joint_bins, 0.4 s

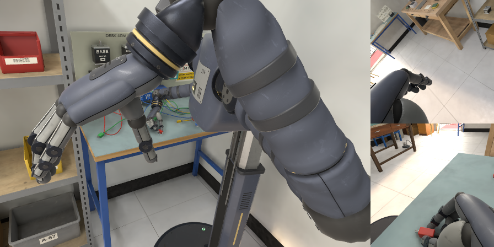R joints -38 38 31 84 102 -89 -57, 180 -417 14, -37 56 -74, 84 54 -1, 1, tips 16 35 124, 16 59 125, 7 44 71, -10 40 63, -21 39 57. L joints 4 83 44 112 88 -102 17, 388 470 482, 0 0 -100, -100 0 0, 96, tips 15 12 123, 21 -106 124, 4 -106 125, -13 -107 122, -28 -104 102. Torso joints 795. Base. Camera 360 731 666, -24 -86 -46, -97 22 9

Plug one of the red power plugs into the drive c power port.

106 124 151 153 139 135 150 0 128 126 129 128 131 129 128 128 125 128 128 126 128 128 126 128 127 129 128 127 127 127 255 128 128 128 128 128 128 128 128 128 128 128 128 128 128 128 128 128 128 128
